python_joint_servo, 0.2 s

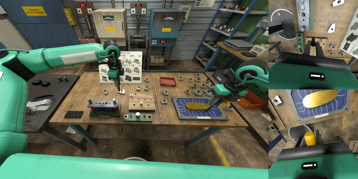R joints 104 82 -98 124 -85 94 -137, 438 -411 217, 0 0 -100, -2 -100 0, 19. L joints 99 36 -92 107 -82 91 -25, 546 128 237, -1 -1 -100, 100 -10 -1, 19. Torso joints 684. Base. Head 3 46. Camera 136 4 616, 69 4 -72, 5 -100 0
right.servo_j([1.824, 1.427, -1.716, 2.159, -1.484, 1.635, -2.394])
right.gripper.move(0.019)
left.servo_j([1.727, 0.634, -1.600, 1.861, -1.425, 1.591, -0.441])
left.gripper.move(0.019)
torso.move(0.684)
base.move(0.000, 0.000, 0.000)
head.move(0.051, 0.798)

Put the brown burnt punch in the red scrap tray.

right.servo_j([1.825, 1.431, -1.715, 2.161, -1.484, 1.635, -2.396])
right.gripper.move(0.011)
left.servo_j([1.729, 0.633, -1.600, 1.864, -1.424, 1.593, -0.438])
left.gripper.move(0.000)
base.move(0.026, -0.020, -0.104)
head.move(0.053, 0.798)
